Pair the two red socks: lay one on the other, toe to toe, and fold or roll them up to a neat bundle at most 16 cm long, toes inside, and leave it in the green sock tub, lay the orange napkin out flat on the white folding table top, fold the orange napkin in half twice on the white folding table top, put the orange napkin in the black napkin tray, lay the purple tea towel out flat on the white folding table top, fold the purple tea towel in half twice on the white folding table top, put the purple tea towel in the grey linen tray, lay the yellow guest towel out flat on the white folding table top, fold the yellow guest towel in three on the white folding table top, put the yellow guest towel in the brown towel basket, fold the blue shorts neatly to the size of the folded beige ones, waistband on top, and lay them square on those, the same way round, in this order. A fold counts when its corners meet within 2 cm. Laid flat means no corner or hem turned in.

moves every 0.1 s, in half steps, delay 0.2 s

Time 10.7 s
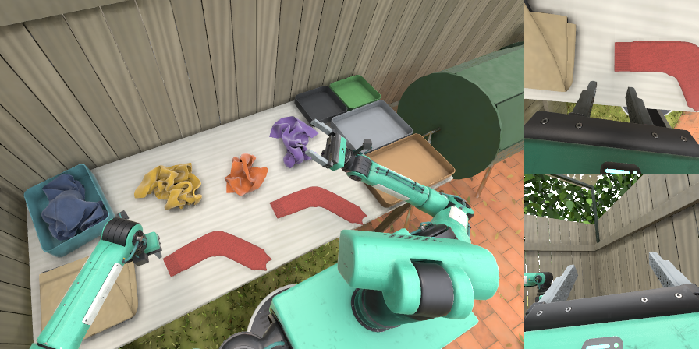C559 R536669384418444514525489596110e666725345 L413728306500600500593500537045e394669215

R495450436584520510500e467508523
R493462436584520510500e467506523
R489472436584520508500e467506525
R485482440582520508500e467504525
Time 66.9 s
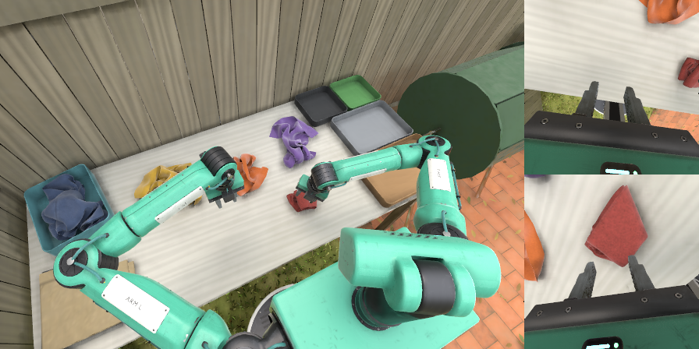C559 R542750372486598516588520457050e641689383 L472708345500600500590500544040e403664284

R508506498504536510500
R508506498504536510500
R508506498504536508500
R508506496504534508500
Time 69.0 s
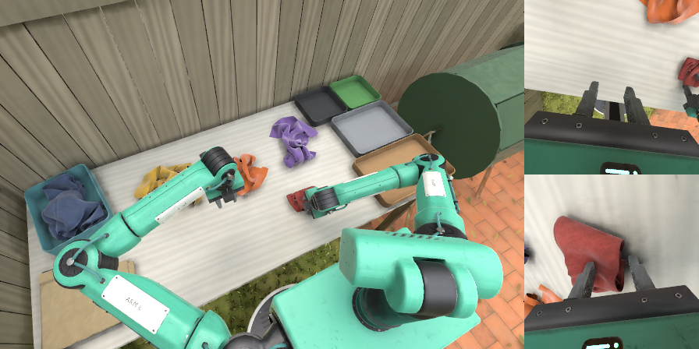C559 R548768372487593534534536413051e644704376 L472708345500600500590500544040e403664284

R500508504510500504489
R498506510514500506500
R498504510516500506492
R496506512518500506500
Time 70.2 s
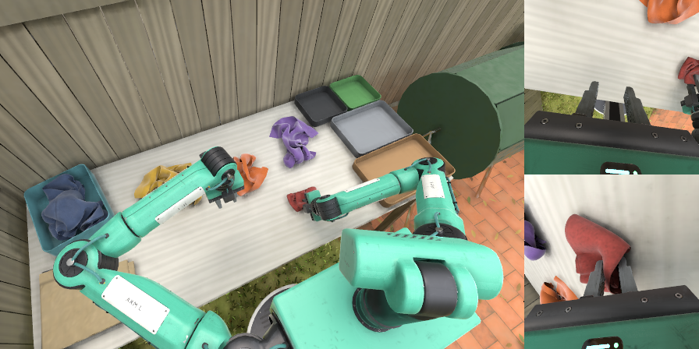C559 R546768375481585549531553421020e645707374 L472708345500600500590500544040e403664284

R500510502500500500493
R502510500498500498493
R502510500498500498495
R502510500498500498495
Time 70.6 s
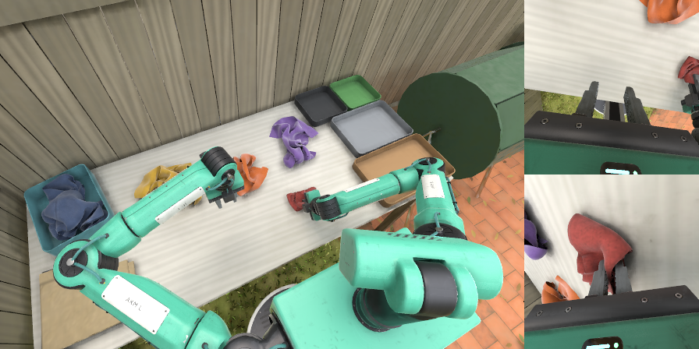C559 R546768376480584550531554421011e645707374 L472708345500600500590500544040e403664284

R502510500498500498495
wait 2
R500498502
R500486504
R500478504
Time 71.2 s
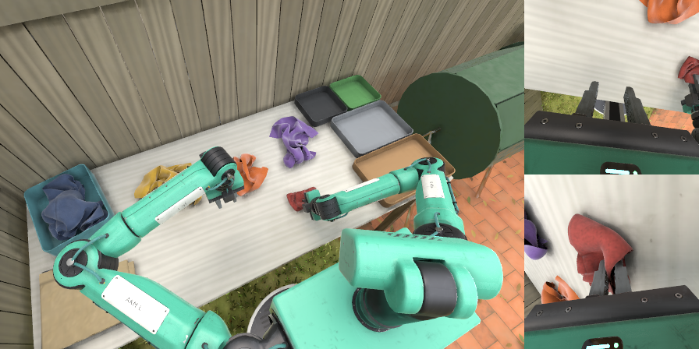C559 R546768376481584550531554421010e645707374 L472708345500600500590500544040e403664284

R500468504
R502448508
R502432512e504462516
R502422514
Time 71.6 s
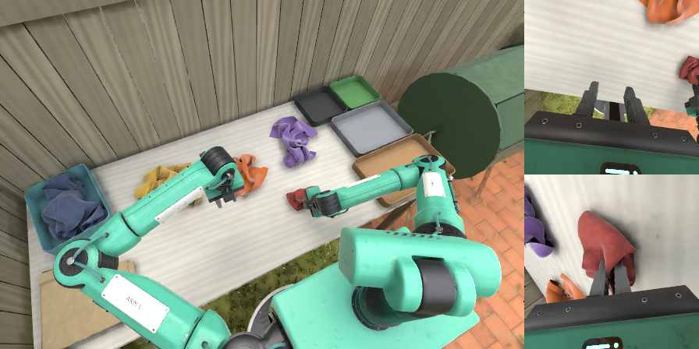C559 R546762377481585549531553421009e645705375 L472708345500600500590500544040e403664284

R502420514
R502422512
R500426508
R500452504
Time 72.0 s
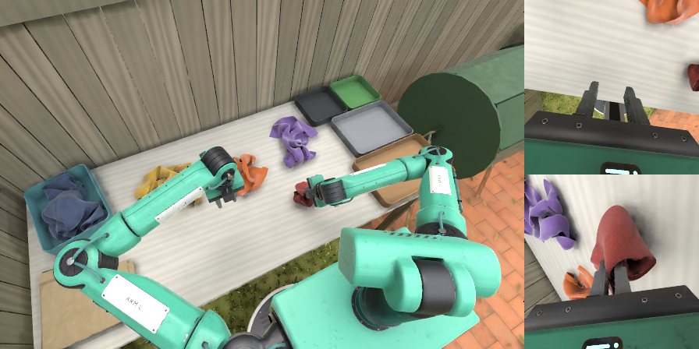C559 R546746380481585549531553421009e646697378 L472708345500600500590500544040e403664284

hold
hold
hold
R500498498
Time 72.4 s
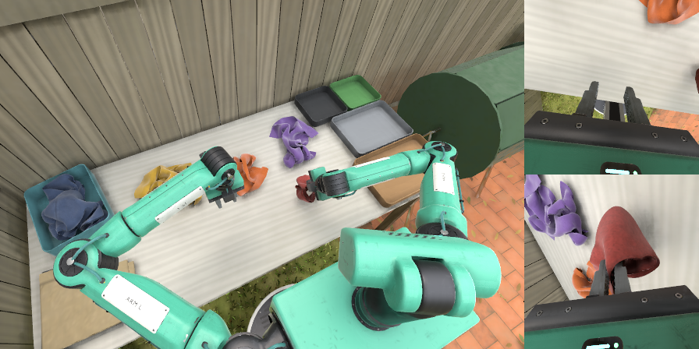C559 R546738381481585549531553421009e646693379 L472708345500600500590500544040e403664284

hold
hold
hold
hold
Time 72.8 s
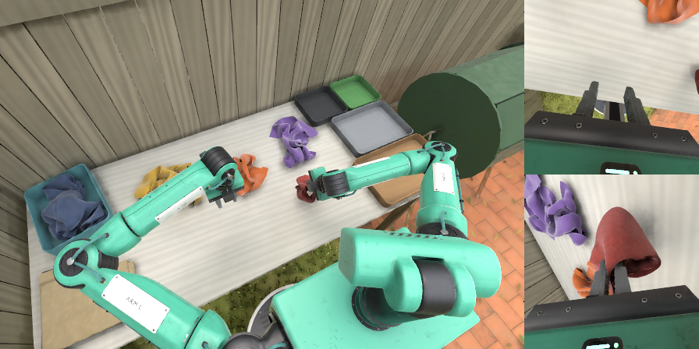C559 R546738381481585549531553421009e646693379 L472708345500600500590500544040e403664284

hold
hold
hold
hold
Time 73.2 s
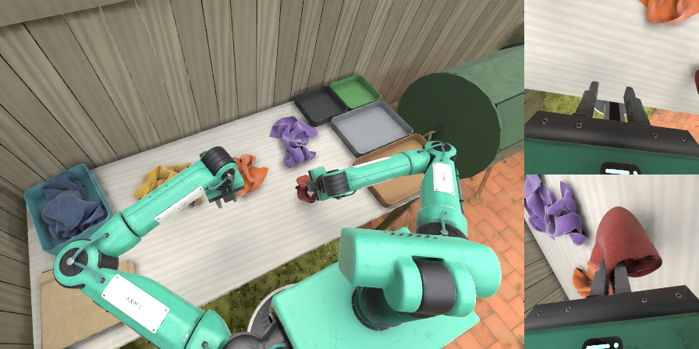C559 R546738381481585549531553421009e646693379 L472708345500600500590500544040e403664284

hold
hold
hold
hold
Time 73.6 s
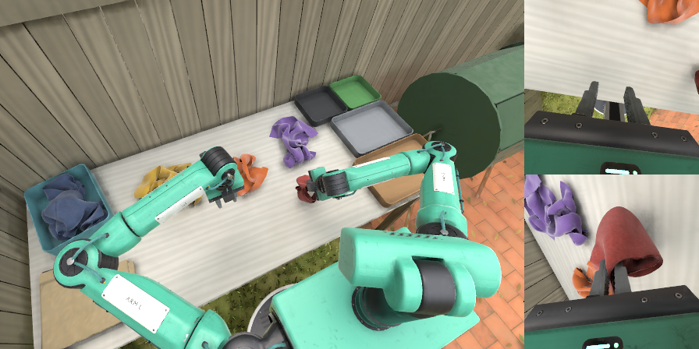C559 R546738381481585549531553421009e646693379 L472708345500600500590500544040e403664284

hold
hold
hold
hold
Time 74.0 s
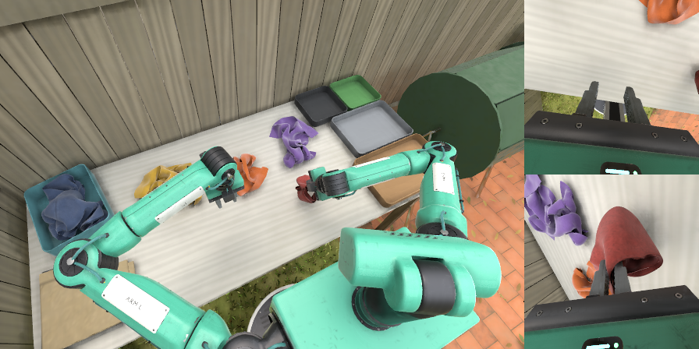C559 R546738381481585549531553421009e646693379 L472708345500600500590500544040e403664284

hold
hold
hold
hold
R506480514
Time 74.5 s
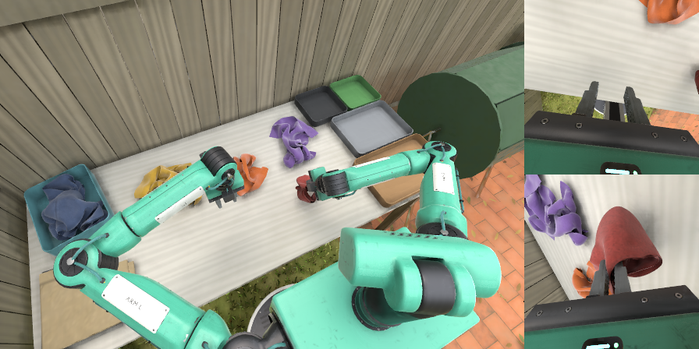C559 R546738381481585549531553421009e646693379 L472708345500600500590500544040e403664284

R509462532498500500500
R511452540
R513452540498500500500
R513452540
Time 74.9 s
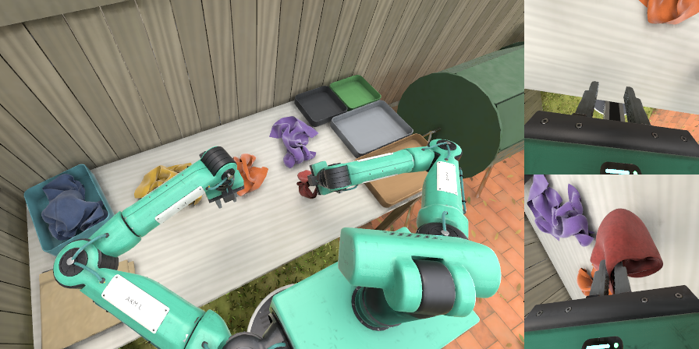C559 R547733386481586548531552420009e648690379 L472708345500600500590500544040e403664284

R511452540498500500500
R511452538
R511454536498502498500
R506472522
